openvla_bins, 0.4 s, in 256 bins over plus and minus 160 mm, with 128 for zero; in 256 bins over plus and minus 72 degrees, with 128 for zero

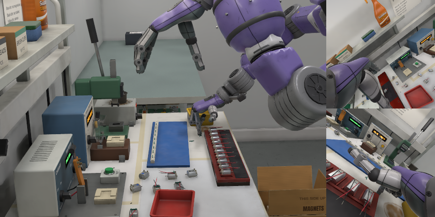R 124 80 1692, -16 95 28, -99 -15 -5, 0, tips 120 34 39, 18 45 124, 6 44 74, -10 40 66. L 15 -87 1001, 2 96 28, 100 -1 -6, 96, tips 15 12 123, 21 -106 124, 4 -106 125, -13 -107 122. Base. Camera 570, -3 -96 -28

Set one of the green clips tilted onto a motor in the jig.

127 125 139 128 128 128 1 128 128 128 128 128 128 128 128 128 128 128 128 128 128 128 128 128 128 255 128 128 128 128 128 128 128 128 128 128 128 128 128 128 128
